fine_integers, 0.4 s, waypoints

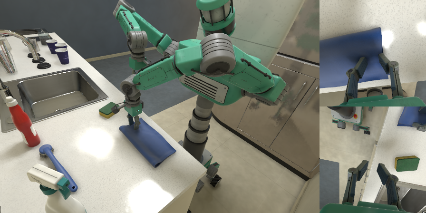R 331 -238 1058, 0 -1 -100, 100 -1 0, 24. L 464 -93 929, 0 0 -100, -2 -100 0, 29. Base. Camera 794 414 1485, -56 -58 -59, -75 66 6
33131,-23798,105801,22336,22006,-90,2413,46426,-9306,92883,-31392,274,-57,2926,0,0,0

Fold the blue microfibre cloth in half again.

33136,-23785,105801,22335,22006,-90,2414,46379,-9307,92529,-31391,273,-46,3217,-4,-16,-1
